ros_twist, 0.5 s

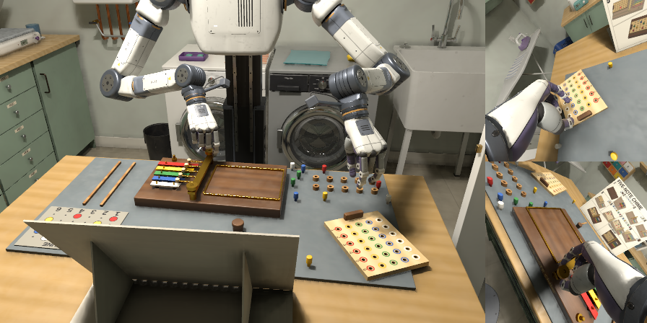R 346 -55 935, 1 0 -100, 88 47 0, 16, tips 7 26 125, 23 70 126, 6 45 69, -10 42 61, -22 41 56. L 561 342 988, 0 0 -100, -91 -41 0, 12, tips 11 -26 124, 21 -72 125, 6 -34 78, -12 -67 121, -18 -33 68. Base. Camera 1418 181 1490, -87 -11 -48, -12 99 -2

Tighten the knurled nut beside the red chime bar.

right_twist: {linear: {x: 0.000, y: 0.000, z: 0.000}, angular: {x: 0.00, y: 0.00, z: 0.00}}
right_gripper: {position: 0.000}
right_thumb: {thumb_x: 0.012, thumb_y: 0.025, thumb_z: -0.002}
right_index: {index_x: -0.006, index_y: -0.027, index_z: -0.005}
right_middle: {middle_x: 0.000, middle_y: 0.000, middle_z: 0.000}
right_ring: {ring_x: 0.000, ring_y: 0.000, ring_z: 0.000}
right_little: {little_x: 0.000, little_y: 0.000, little_z: 0.000}
left_twist: {linear: {x: 0.000, y: 0.000, z: 0.000}, angular: {x: 0.00, y: 0.00, z: 0.00}}
left_gripper: {position: 0.012}
left_thumb: {thumb_x: 0.000, thumb_y: 0.000, thumb_z: 0.000}
left_index: {index_x: 0.000, index_y: 0.000, index_z: 0.000}
left_middle: {middle_x: 0.000, middle_y: 0.000, middle_z: 0.000}
left_ring: {ring_x: 0.000, ring_y: 0.000, ring_z: 0.000}
left_little: {little_x: 0.000, little_y: 0.000, little_z: 0.000}
cmd_vel: {linear: {x: 0.000, y: 0.000}, angular: {z: 0.000}}
